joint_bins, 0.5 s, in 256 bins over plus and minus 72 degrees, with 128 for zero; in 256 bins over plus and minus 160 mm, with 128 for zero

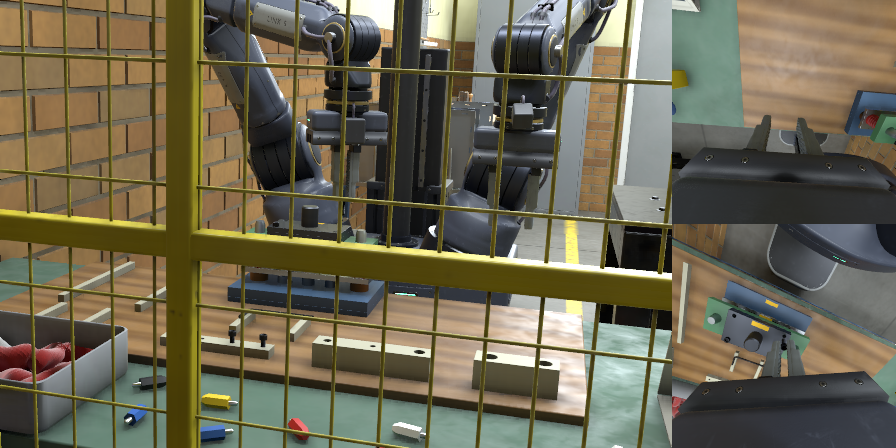R joints -5 31 48 100 -36 79 -144, 367 -8 173, 0 0 -100, -49 87 0, 8. L joints -6 11 0 102 -21 70 14, 414 239 165, 0 0 -100, 0 -100 0, 37. Torso joints 479. Base. Camera 1566 296 376, -95 -25 -20, -26 96 4

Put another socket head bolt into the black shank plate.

128 130 127 130 126 125 129 0 128 128 128 128 128 128 128 85 128 128 128 128
